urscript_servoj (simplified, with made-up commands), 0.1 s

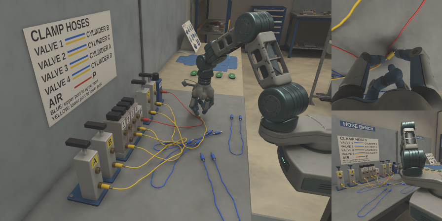R joints -21 67 30 104 1 41 98, 499 -240 41, 5 -7 -100, -82 -57 0, 16, tips 0 -18 157, 41 0 158, 0 18 157, 23 0 99. Torso joints 576. Base. Camera 407 831 606, 22 -86 -46, -97 -24 -1
servoj([-0.3721, 1.1710, 0.5235, 1.8215, 0.0218, 0.7131, 1.7158])
rq_move(229)
set_thumb([0.000, -0.018, 0.157])
set_index([0.041, 0.000, 0.158])
set_middle([0.000, 0.018, 0.157])
set_ring([0.023, 0.000, 0.099])
set_torso([0.576])
set_base([0.000, 0.000, 0.0000])

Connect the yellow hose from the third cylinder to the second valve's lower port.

servoj([-0.3690, 1.1722, 0.5589, 1.8261, 0.0120, 0.6696, 1.7271])
set_thumb([0.000, -0.018, 0.158])
set_base([0.000, 0.000, 0.0001])
